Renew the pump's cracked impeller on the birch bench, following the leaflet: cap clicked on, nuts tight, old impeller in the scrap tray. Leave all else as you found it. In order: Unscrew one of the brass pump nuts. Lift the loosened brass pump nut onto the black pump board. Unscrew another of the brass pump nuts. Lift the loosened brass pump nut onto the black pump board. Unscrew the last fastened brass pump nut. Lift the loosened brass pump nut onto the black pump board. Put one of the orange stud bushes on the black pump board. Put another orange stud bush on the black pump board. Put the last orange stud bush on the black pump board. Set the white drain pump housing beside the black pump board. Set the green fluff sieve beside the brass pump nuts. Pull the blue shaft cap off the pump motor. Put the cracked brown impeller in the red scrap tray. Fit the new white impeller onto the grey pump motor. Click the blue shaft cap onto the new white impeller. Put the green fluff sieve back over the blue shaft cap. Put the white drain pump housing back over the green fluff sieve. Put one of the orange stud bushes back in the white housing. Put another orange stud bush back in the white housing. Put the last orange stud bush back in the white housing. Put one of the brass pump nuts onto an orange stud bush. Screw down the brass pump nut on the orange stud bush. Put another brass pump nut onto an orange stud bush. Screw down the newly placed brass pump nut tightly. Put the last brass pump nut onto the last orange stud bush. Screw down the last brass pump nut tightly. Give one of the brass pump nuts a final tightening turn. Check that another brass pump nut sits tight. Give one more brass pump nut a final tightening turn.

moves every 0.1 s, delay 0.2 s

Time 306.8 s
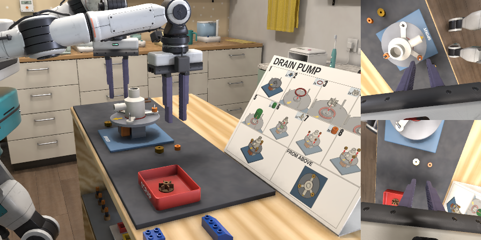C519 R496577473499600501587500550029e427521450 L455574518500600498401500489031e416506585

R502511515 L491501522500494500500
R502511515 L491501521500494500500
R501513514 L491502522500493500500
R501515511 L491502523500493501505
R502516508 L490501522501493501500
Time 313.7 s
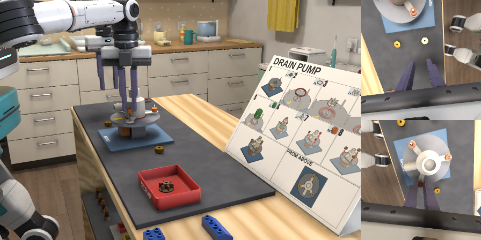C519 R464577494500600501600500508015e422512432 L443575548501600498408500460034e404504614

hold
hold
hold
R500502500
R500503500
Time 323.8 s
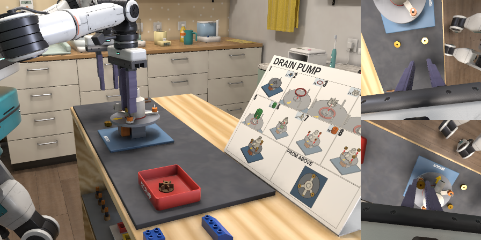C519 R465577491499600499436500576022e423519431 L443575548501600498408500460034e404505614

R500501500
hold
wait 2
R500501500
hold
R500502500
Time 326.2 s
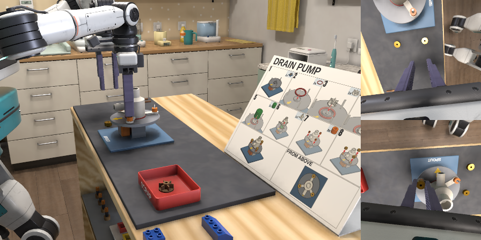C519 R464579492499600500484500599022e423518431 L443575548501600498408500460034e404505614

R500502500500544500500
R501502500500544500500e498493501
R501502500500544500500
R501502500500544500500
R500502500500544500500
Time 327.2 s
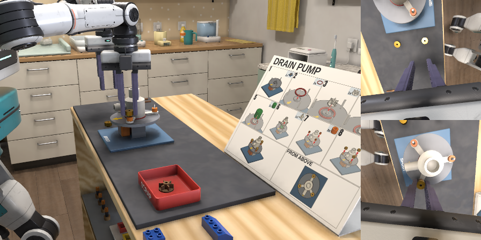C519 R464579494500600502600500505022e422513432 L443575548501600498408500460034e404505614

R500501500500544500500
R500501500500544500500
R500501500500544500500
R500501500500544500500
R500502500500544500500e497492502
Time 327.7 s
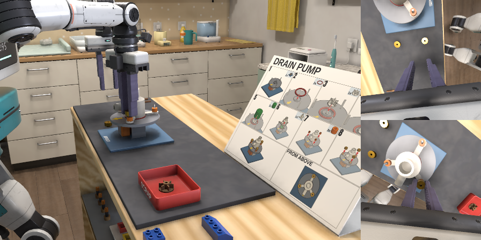C519 R465579495501600501569500428022e421510433 L443575548501600498408500460034e403504614

R500502500500544500500
R500502500500544500500
R500502500500544500500
R500502501500544500500
R500502501500544500500e496491504
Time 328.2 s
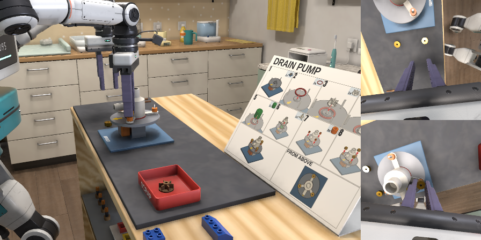C519 R466579495502600500492500400022e419506434 L443575548501600498408500460034e403504614

R500502501500543500500
R500502501500543500500
R500502501500544500500
R500502501500544500500
R500502501500543500500
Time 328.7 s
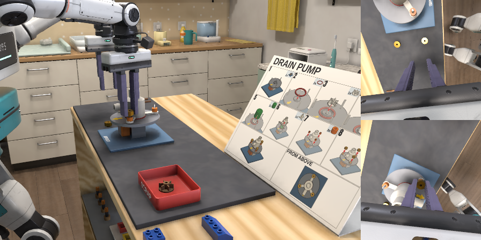C519 R467579493501600499420500440022e418501436 L443575548501600498408500460034e403504614

R500502500500541500500
R500502500500537500500
R500502500500530500500e496491505
R500502500500524500500
R500502500500516500500
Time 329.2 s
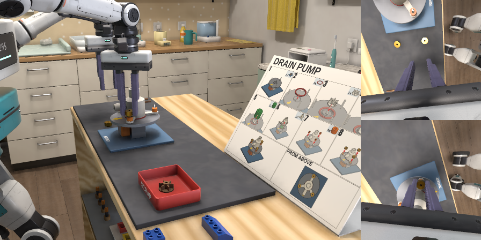C519 R466579492500600499401500512022e416498438 L443575548501600498408500460034e403504614

R500502500500509500500
R500502500500504500500
hold
hold
R500501500
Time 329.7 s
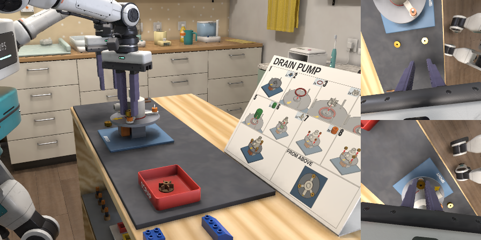C519 R466579492499600499406500534022e415495440 L443575548501600498408500460034e403504614

R500501500500500500515
R500501500500500500509
hold
hold
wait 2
R500500500500499500500
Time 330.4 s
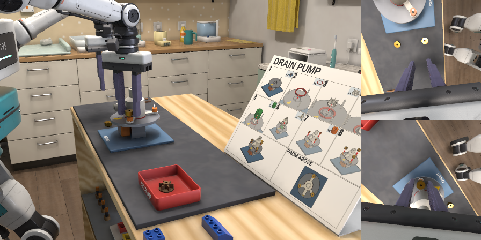C519 R466580492499600499406500534031e415495440 L443575548501600498408500460034e403504614

R500500500500495500500
R500500500500490500500
R500500499500482500500
R500500499500474500500
R499500500500465500500
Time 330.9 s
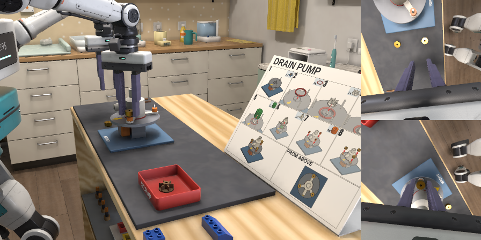C519 R466580492499600499404500527031e415496440 L443575548501600498408500460034e403504614

R500500501500458499500
R500500500500454500500
R500500500500452500500
R500501500500452500500
R501500500500452500500
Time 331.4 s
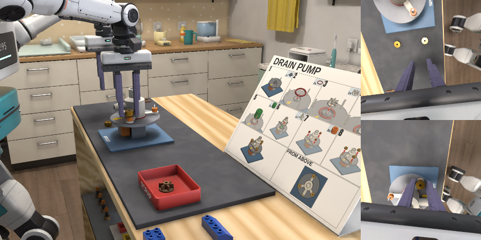C519 R467580493501600499409500458031e417500436 L443575548501600498408500460034e403504614

R501500500500452500500
R500500501500452500500e502506498
R500500500500452500500
R500500500500452500500
R500500500500452500500
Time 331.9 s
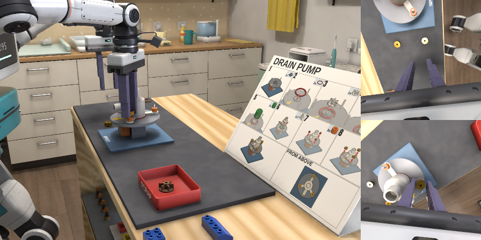C519 R466580494501600500479500402031e419505434 L443575548501600498408500460034e403504614

R500500500500452500500
R500500500500452500500
R500500500500452500500e501505498
R500501500500452500500
R500500501500452500500
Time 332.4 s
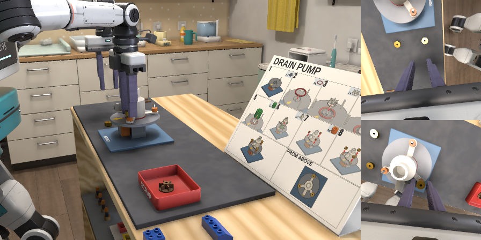C519 R465579495501600501566500425031e421510433 L443575548501600498408500460034e403504614

R500500500500452500500
R501500500500452500500
R500500500500452501500e502504500
R500500500500452500500
R500500500500452500500
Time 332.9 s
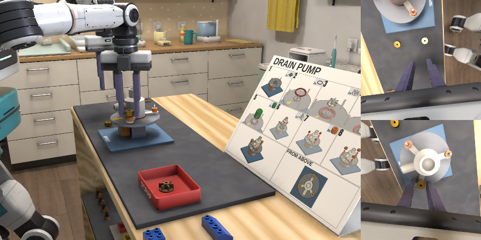C519 R464580494500600501600500508031e422513432 L443575548501600498408500460034e403504614

R500500500500452500500
R500500500500452500500
R499500500500452500500
R500500500500452500500
R500500500499452500500e500502501
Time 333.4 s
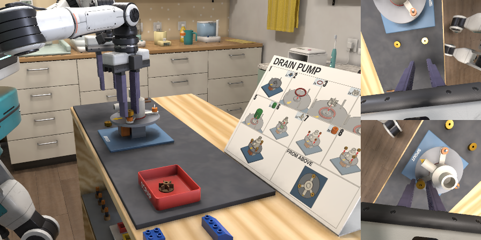C519 R464580493499600501553500585031e423517431 L443575548501600498408500460034e403504614

R500500500500453500500
R500500500500455500500
R500500499500462500500
R499500500500470500500
R499500500500479500500
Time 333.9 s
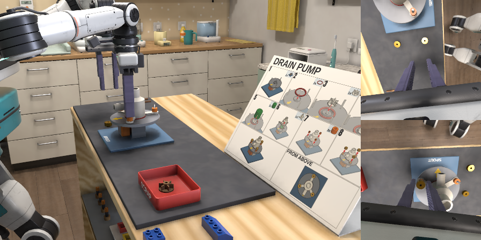C519 R465579491499600500466500594031e423519431 L443575548501600498408500460034e403504614

R500501500499487500500
R501501500499494500500
R500500500
hold
R500500500501500500469
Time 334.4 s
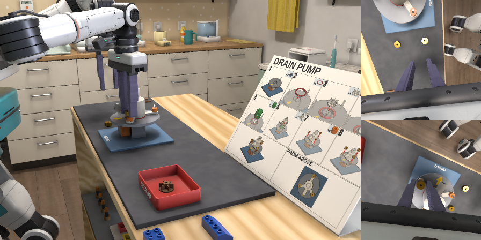C519 R465580491499600499435500576031e424520431 L443575548501600498408500460034e403504614

hold
R500500500
hold
R500500500499501500500
R500500500500505500500
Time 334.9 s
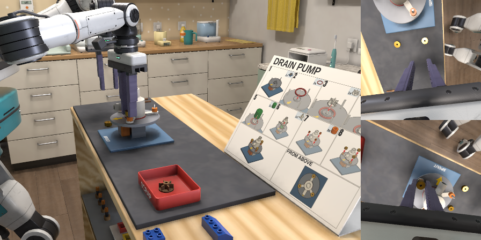C519 R465580491499600499435500576024e423520431 L443575548501600498408500460034e403504614

R500500500500509500500
R500500500500517500500
R500500500500527500500e499494500
R500500500500536500500
R500500500500542500500
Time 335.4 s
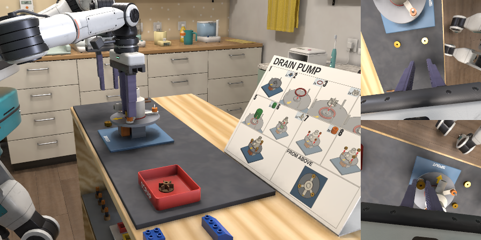C519 R465580491499600499448500585023e423520431 L443575548501600498408500460034e403504614

R500500500500546500500
R501500500500548500500
R501500500500548500500
R501500500500548500500e498492501
R500500499500548500500
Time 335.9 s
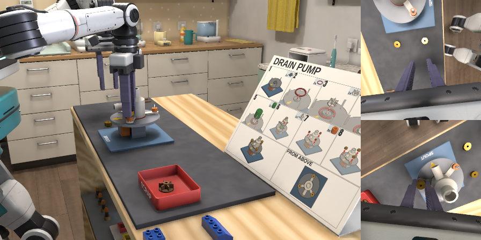C519 R464580492498600500526500597023e423518431 L443575548501600498408500460034e403504614

R500500499500548500500
R500500499500548500500
R500500499500548500500
R500500499500548500500
R500500499500549500500e497491503
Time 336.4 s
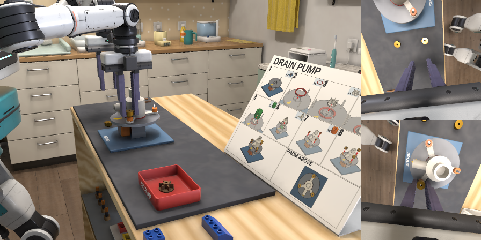C519 R463580494499600502593500538023e422514431 L443575548501600498408500460034e403504614

R500500500500549500500
R500500500500548500500
R499500500500548500500
R499500500500548500500
R499500500500548501500
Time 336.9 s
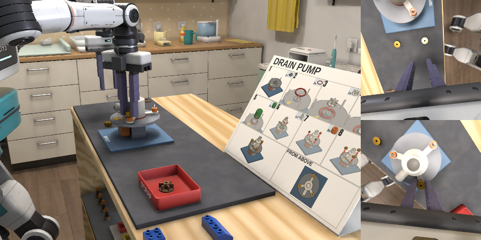C519 R465580495501600502585500448023e421511432 L443575548501600498408500460034e403504614

R500500500500548501500e497490503
R499500500500548500500
R499500500500548500500
R499500500500548500500
R499500500500548500500
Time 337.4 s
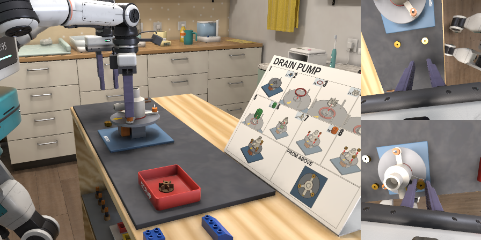C519 R466580495502600500509500400023e419506434 L443575548501600498408500460034e403504614

R499500500500548500500
R499500500500548500500
R499500500500548500500e495489506
R499500500500545500500
R499500500500528500500
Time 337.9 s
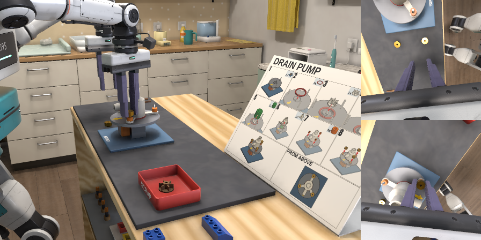C519 R467580493501600499426500433023e418502435 L443575548501600498408500460034e403504614

hold
hold
hold
R499500500500519500500
R499499500500538500500
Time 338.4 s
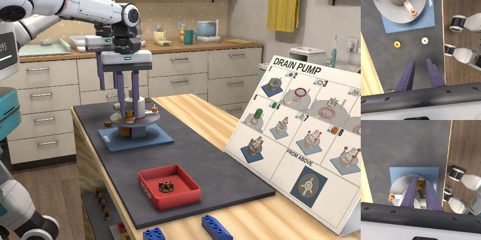C519 R467580492501600498405500470023e417499437 L443575548501600498408500460034e403504614

R500499500500538500500
R500499500500530500500
R500499500500521500500
R500499500500513500500
hold
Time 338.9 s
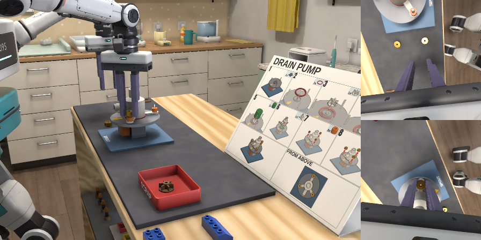C519 R466580492500600498403500522023e415497439 L443575548501600498408500460034e403504614

hold
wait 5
R500498500500500500515
R500498500500500500508
hold
hold
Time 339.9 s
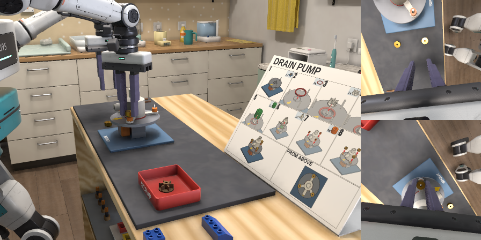C519 R466580492500600498406500533023e415496439 L443575548501600498408500460034e403504614

hold
hold
R500501500500498500500
R500501500500494500500
R499501500500487500500
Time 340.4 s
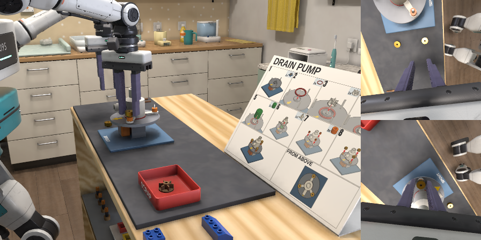C519 R466579492500600498406500533031e415496439 L443575548501600498408500460034e403504614

R499500500500478500500
R500500500500469500500
R500500500500461500500
R501500500500456500500
R501500500500453500500e503507496
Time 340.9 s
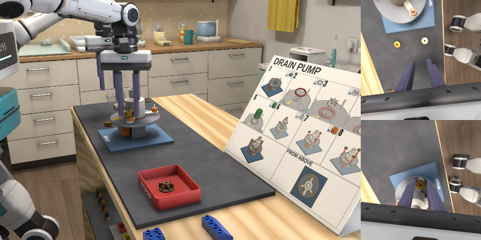C519 R466580492500600498400500492031e416498438 L443575548501600498408500460034e403504614

R500500500500452500500
R500499500500452500500
R500500500500452500500
R500500500500452500500
R499500500500452500500
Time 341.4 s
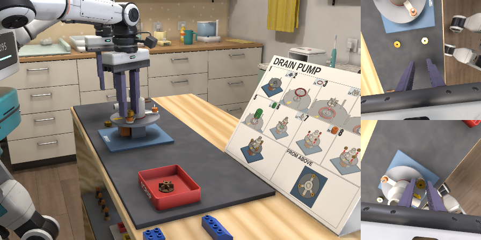C519 R467579494501600499445500417031e418503435 L443575548501600498408500460034e403504614

R500500500500452500500
R500501499500452500500e502506498
R501501500500452500500
R500500501500452500500
R500500500500452500500
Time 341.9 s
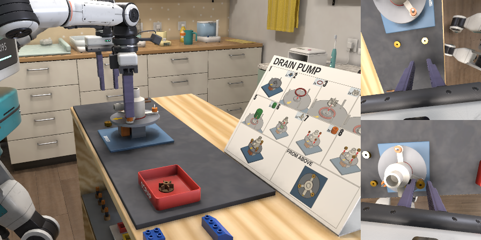C519 R466580495502600501534500406031e420507433 L443575548501600498408500460034e403504614

R500500500500452500500
R500500500500452500500
R500500500500452500500e502504499
R500500500500452500500
R500500500500452500500
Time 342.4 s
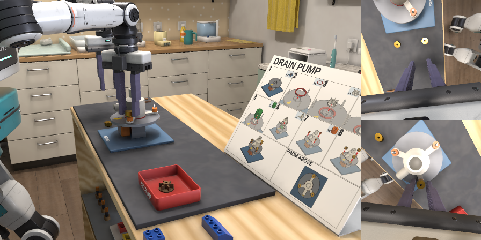C519 R464579494501600502596500471031e421512432 L443575548501600498408500460034e403504614

R500500500500452500500
R500500500500452500500
R500500500500452500500
R500501500499452500500e501503501
R500501500499452500500
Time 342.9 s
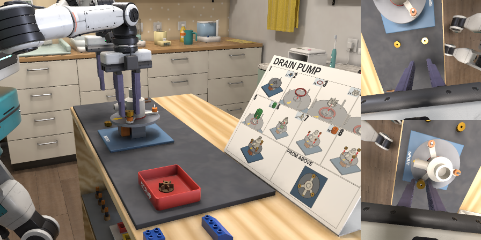C519 R463579493499600502581500559031e422515431 L443575548501600498408500460034e403504614

R500500501500452500500
R500500500500452501500
R500500499500452500500
R500500500500453500500
R500500500500458500500e501500501
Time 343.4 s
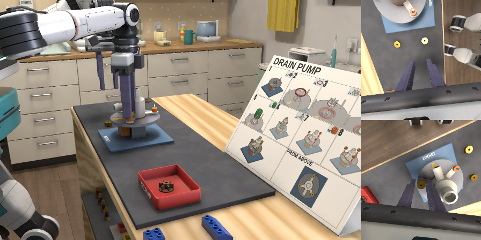C519 R464580492498600500501500600031e423518431 L443575548501600498408500460034e403504614

R500500501500465500500
R500500500500474500500
R500500500500484500500
R500500500500492500500
hold
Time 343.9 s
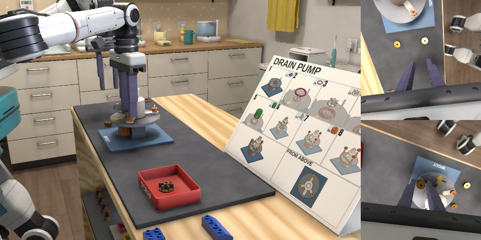C519 R465580491499600499439500579031e423520431 L443575548501600498408500460034e403504614

R500500500
R500500500500500500469
hold
hold
hold
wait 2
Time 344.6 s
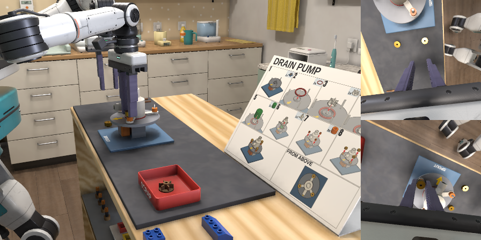C519 R465580491499600499435500576024e423520431 L443575548501600498408500460034e403504614

hold
R500500500500504500500
R500500499500509500500
R500500500500518500500
R500500500499527500500
R500500500499536500500
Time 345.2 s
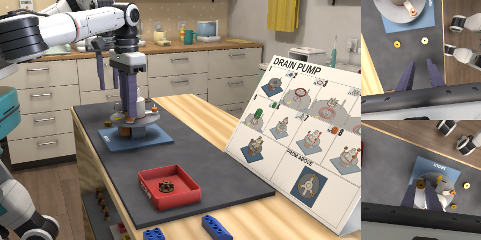C519 R465580491499600499444500583023e423520431 L443575548501600498408500460034e403504614

R500500500500542500500
R500500500500546500500
R500500500500548500500e498492501
R500500500500548500500
R500500499500548500500
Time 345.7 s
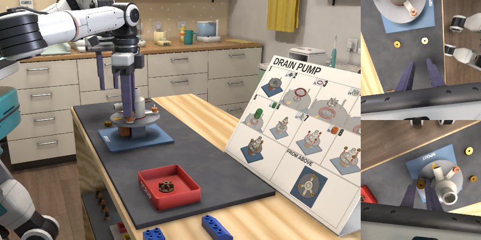C519 R464580492498600500517500599023e423518431 L443575548501600498408500460034e403504614

R500500499500548500500
R500500499500548500500
R500500499500548500500
R500500499500548500500e498492502
R500500499500548500500
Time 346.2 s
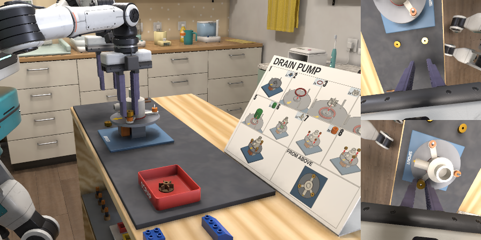C519 R463580493499600502589500546023e422515431 L443575548501600498408500460034e403504614

R500500500500548500500
R500500500500548500500
R500500500500549500500
R500500499500549500500
R500500499500548500500e497491502
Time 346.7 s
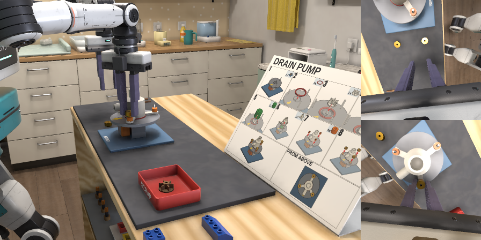C519 R464580495501600502590500456023e421512432 L443575548501600498408500460034e403504614

R500500500500548500500
R500500500500548500500
R500500500500548500500
R500500499500548500500
R500500499500548500500e496490503
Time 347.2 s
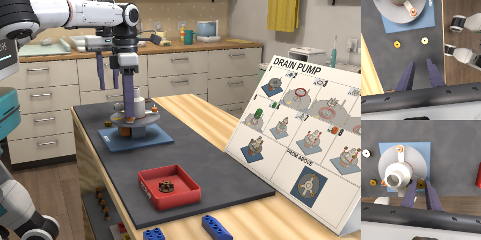C519 R466580495502600500519500402023e420508433 L443575548501600498408500460034e403504614

R500500499500548500500
R500500500500548500500
R500500500500548500500
R500500500500548500500
R500500500500548500500
